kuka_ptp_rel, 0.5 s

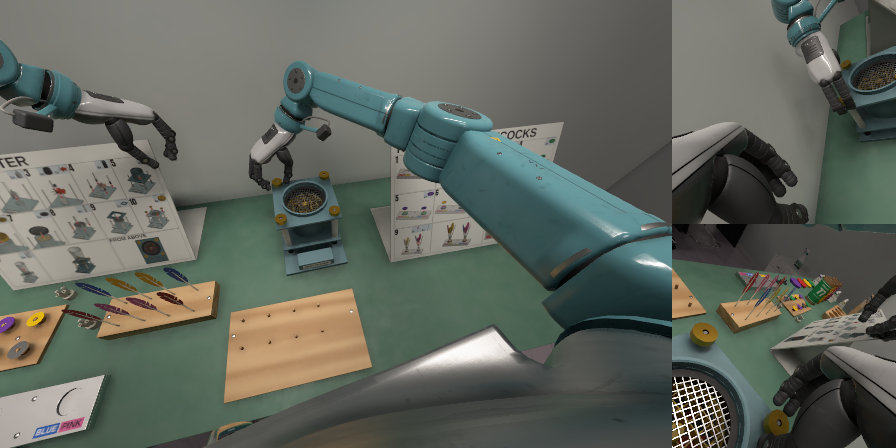R joints 91 10 -78 47 109 -73 -63, 597 -21 158, 0 0 -100, -7 100 0, 31, tips 15 24 124, 21 70 125, 4 70 126. L joints 83 29 -45 68 77 -84 -25, 634 189 253, 0 0 -100, -59 80 0, 19, tips 15 -30 125, 21 -64 126, 4 -64 125. Torso joints 269. Base. Head -19 53. Camera 154 -24 536, 57 -20 -80, -33 -95 0

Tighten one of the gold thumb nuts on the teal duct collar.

R: GRIP(19.6)
R: SET_thumb({thumb_x 0.1, thumb_y 3.9, thumb_z 0.0})
R: SET_index({index_x -0.2, index_y -6.8, index_z -0.2})
R: SET_middle({middle_x 0.0, middle_y -9.1, middle_z -0.1})
L: GRIP(19.5)
